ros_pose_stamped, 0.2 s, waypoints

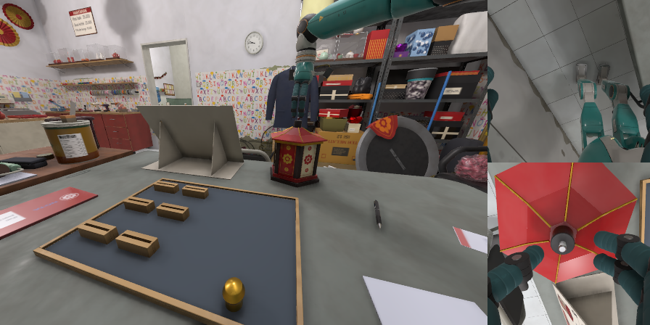R 439 -618 243, 0 2 -100, -32 95 2, 45, tips 0 -31 145, 12 30 146, -12 31 146. L 426 236 332, 0 0 -100, 0 -100 0, 126, tips 0 75 145, 12 -74 147, -12 -74 147. Base. Head -46 20. Camera 168 -67 272, 66 -67 -34, -72 -70 0
right_pose: {position: {x: 0.4385, y: -0.6179, z: 0.2431}, orientation: {x: -0.163, y: 0.987, z: 0.009, w: 0.002}}
right_gripper: {position: 0.0448}
right_thumb: {thumb_x: 0.0000, thumb_y: -0.0314, thumb_z: 0.1453}
right_index: {index_x: 0.0115, index_y: 0.0303, index_z: 0.1461}
right_middle: {middle_x: -0.0115, middle_y: 0.0305, middle_z: 0.1462}
left_pose: {position: {x: 0.4260, y: 0.2362, z: 0.3322}, orientation: {x: 1.000, y: 0.000, z: 0.000, w: 0.001}}
left_gripper: {position: 0.1261}
left_thumb: {thumb_x: 0.0000, thumb_y: 0.0751, thumb_z: 0.1454}
left_index: {index_x: 0.0115, index_y: -0.0741, index_z: 0.1465}
left_middle: {middle_x: -0.0115, middle_y: -0.0741, middle_z: 0.1465}
base: {forward: 0.0000, left: 0.0000, turn_left: 0.000}
head: {pan: -0.799, tilt: 0.347}

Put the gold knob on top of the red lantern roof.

right_pose: {position: {x: 0.4126, y: -0.5423, z: 0.2513}, orientation: {x: -0.277, y: 0.961, z: 0.013, w: -0.002}}
right_gripper: {position: 0.0450}
right_thumb: {thumb_x: 0.0000, thumb_y: -0.0319, thumb_z: 0.1452}
right_index: {index_x: 0.0115, index_y: 0.0305, index_z: 0.1461}
right_middle: {middle_x: -0.0115, middle_y: 0.0305, middle_z: 0.1460}
left_pose: {position: {x: 0.4269, y: 0.2357, z: 0.3321}, orientation: {x: 1.000, y: 0.000, z: 0.000, w: 0.000}}
base: {forward: 0.0000, left: -0.0001, turn_left: 0.000}
head: {pan: -0.794, tilt: 0.360}
